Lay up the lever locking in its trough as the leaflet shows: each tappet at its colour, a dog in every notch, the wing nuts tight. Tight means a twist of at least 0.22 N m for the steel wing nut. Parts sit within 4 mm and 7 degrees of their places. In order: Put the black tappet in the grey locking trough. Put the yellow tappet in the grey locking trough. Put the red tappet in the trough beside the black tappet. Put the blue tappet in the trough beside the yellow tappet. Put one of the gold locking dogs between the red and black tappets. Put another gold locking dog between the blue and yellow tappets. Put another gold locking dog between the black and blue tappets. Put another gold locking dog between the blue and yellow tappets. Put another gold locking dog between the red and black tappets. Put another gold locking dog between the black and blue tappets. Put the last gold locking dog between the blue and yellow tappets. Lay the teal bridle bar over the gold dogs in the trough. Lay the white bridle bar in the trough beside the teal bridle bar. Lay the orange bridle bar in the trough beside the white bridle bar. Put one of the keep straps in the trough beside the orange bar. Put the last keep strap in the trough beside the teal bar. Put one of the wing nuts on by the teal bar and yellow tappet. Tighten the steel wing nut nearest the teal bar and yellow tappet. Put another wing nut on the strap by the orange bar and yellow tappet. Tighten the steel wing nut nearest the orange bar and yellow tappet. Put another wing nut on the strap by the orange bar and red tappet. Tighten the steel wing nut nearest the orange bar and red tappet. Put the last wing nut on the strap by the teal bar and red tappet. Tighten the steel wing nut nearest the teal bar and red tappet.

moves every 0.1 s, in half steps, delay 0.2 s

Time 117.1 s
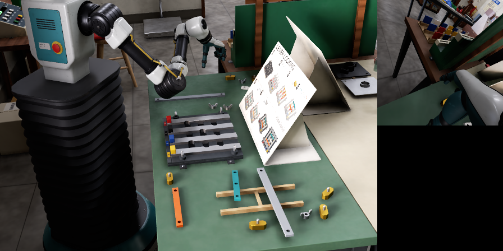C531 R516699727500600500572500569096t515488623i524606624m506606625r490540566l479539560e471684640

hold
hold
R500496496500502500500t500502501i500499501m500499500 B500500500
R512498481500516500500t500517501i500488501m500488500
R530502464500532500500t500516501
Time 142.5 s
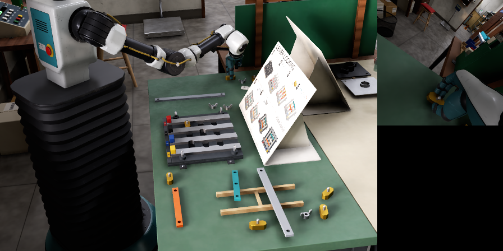C531 R536715719500600500493500600016t515530624i523562625m506561625r490540565l479539559e472668656

R497490501
R498484496500502500500r500500497l500500498
R490480476498512499500r500500497l500500498
R479480452499522497500
R469480435499528497500r500501497l500501498
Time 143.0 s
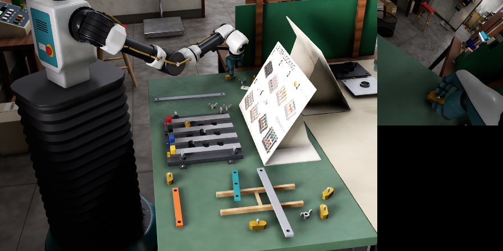C531 R536713719500600500494500600015t516532624i523562625m506561625r490540560l479539555e471670655

R463476422499534497500
R460474413498540496500
R456472400498544496500r499501499l500501499
R453470394499548494500
R451470390499550494500
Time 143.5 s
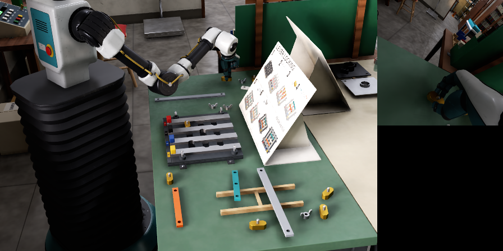C531 R529709701503600499522501598015t516532624i523562625m506561625r491541557l479540552e461688635

R450470392498550496500t500516495r500501499l500501499
R452470393495550497500
R453470391495550497500
R453470391495550497500
R453470391495550497500
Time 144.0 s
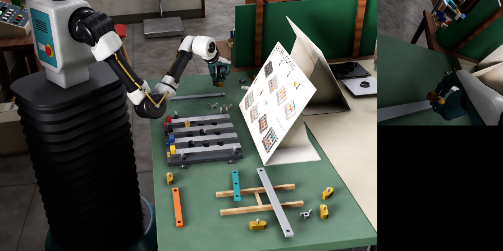C531 R519703677506600496556500583015t515532624i523562625m506561625r490542556l478542551e453694612

R464476420495538497500
R482486462
R497494493497506501500
hold
hold
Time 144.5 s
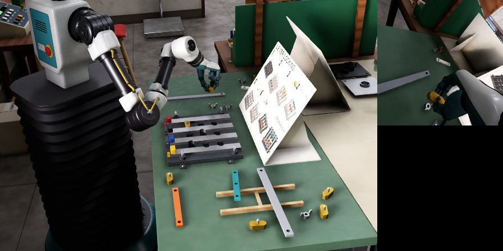C531 R510697656507599491580499560015t515532624i523562625m506561625r490542556l478542551e450687586

B500500498
B499499491
B497497477
B494495462
B492494448
